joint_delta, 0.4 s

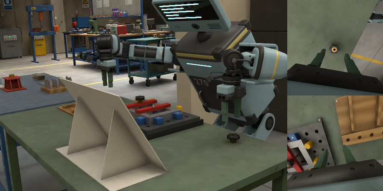R joints 132 48 -83 96 97 -103 49, 538 -270 145, 0 0 -100, 1 -100 0, 46. L joints 129 83 -84 122 97 -99 -45, 402 406 97, 0 -1 -100, -100 -8 0, 60. Torso joints 307. Base. Camera 1335 1242 465, -54 -81 -22, -83 56 -5

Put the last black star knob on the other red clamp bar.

L455524479503460553550500 B500500500
